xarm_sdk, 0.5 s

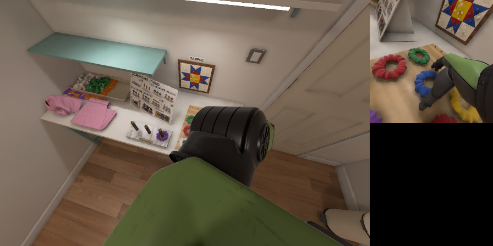R 194 -519 790, 19 19 -96, 71 -71 0, 96, tips 15 -12 123, 24 106 124, 6 106 126, -10 40 66. Base. Head -58 60. Camera 85 -57 1640, 26 -42 -87, -85 -53 0
arm.set_servo_cartesian([194.0, -519.1, 789.7, -180.0, -15.5, 45.1])
arm.set_gripper_position(850)
arm.move_thumb(15.1, -12.3, 122.9)
arm.move_index(23.5, 105.9, 124.1)
arm.move_middle(6.3, 105.7, 125.6)
arm.move_ring(-10.0, 40.1, 66.0)
base.move(0.0, 0.0, 0.0)
head.move(-58.0, 60.1)

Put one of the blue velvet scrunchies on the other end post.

arm.set_servo_cartesian([194.7, -520.1, 786.5, -179.9, -15.5, 44.9])
arm.move_thumb(15.2, -12.4, 122.9)
arm.move_index(23.5, 106.1, 124.7)
arm.move_middle(6.3, 105.9, 125.5)
arm.move_ring(-10.0, 40.1, 65.9)
